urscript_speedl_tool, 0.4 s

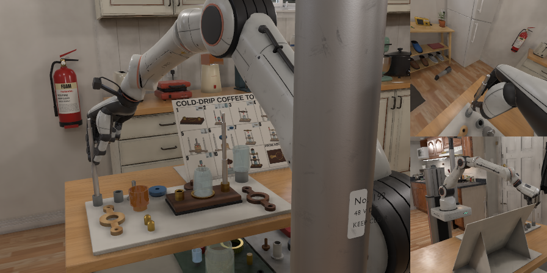R -325 306 1011, -27 95 -17, -63 -4 77, 0, tips 21 50 176, 23 78 178, 9 62 98, -13 57 87, -30 57 79. Camera 466, -1 25 97, 100 4 0

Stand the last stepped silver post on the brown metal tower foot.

speedl(in_tool([0.012, 0.002, -0.031, 0.00, 0.00, 0.00]), a=5)
rq_move(255)
set_thumb([0.000, 0.000, 0.000])
set_index([0.000, 0.000, 0.000])
set_middle([0.000, 0.001, -0.013])
set_ring([-0.001, 0.004, -0.012])
set_little([-0.002, 0.004, -0.012])
